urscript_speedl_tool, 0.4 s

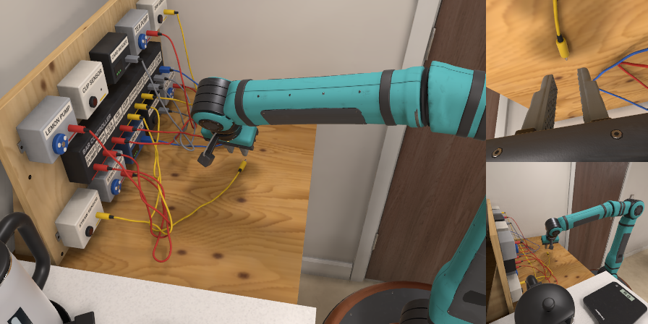R -17 660 826, 16 86 48, -94 0 33, 24. Camera 738, -1 65 76, 100 1 0

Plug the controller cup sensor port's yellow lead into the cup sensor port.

speedl(in_tool([0.013, 0.000, 0.065, 0.00, 0.00, 0.01]), a=5)
rq_move(199)
